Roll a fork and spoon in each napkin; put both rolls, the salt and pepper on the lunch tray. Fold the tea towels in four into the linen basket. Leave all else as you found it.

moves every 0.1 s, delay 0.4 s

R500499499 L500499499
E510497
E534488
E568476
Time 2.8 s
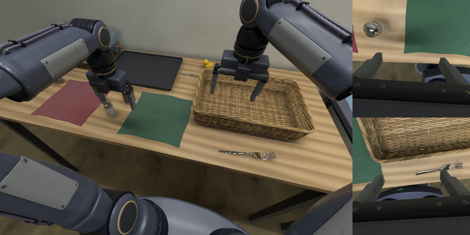C550 R543583341500600500596500472110e575539271 L449600348500600500596500472110e430535272 E516550

E599465
E618458
E621457
E607462
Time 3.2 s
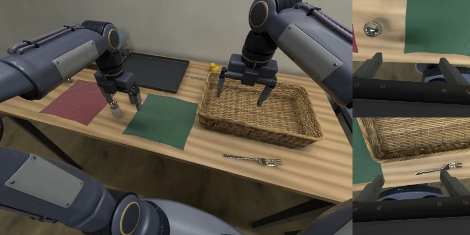C548 R556584335500600500592500461110e580540261 L463601352500600500592500461110e435535279 E523548

E577473
hold
hold
hold
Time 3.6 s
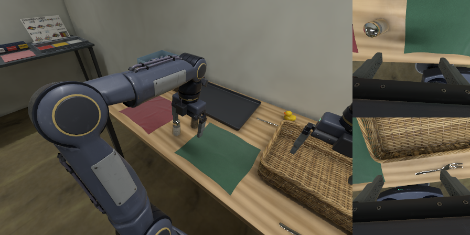C539 R595587300500600500567500426110e585544223 L518604355500600500567500425110e462539300 E548539

hold
hold
hold
hold
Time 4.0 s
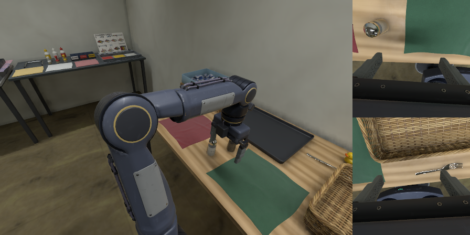C535 R607589278500600500550500414110e583545205 L543605348500600500550500414110e477540306 E560535

E495500
E479500
E455500
E427500
E399500
E374500
E354500
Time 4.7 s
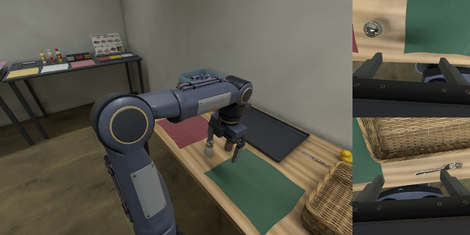C535 R603589286500600500556500417110e584545211 L535605351500600500556500417110e472540304 E556535

E339500
E330500
E328500
E331500
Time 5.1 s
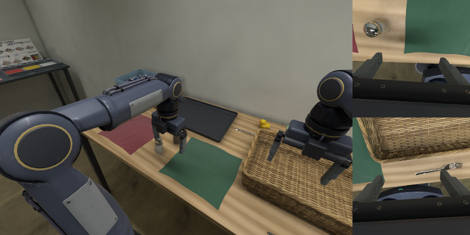C535 R564589327500600500589500454110e582545253 L473605353500600500588500453110e439540282 E528535

R501500499 E341500
E356500
E377500
E402500
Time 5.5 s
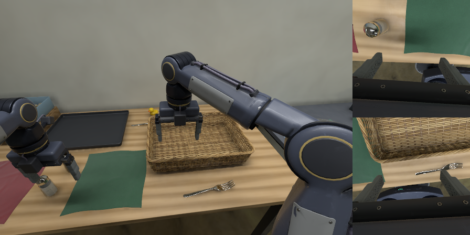C535 R491589346500600500599500516110e550545297 L403605311500600500599500516110e419540234 E491535

E432500
E460500
hold
hold
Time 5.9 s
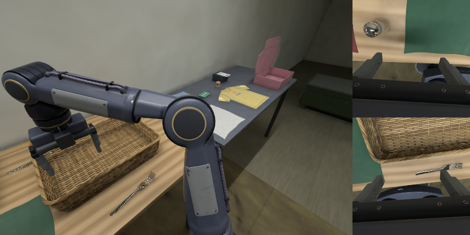C535 R420589315500600500568500573110e497545313 L372605234500600500568500573110e432540183 E453535

hold
hold
hold
hold
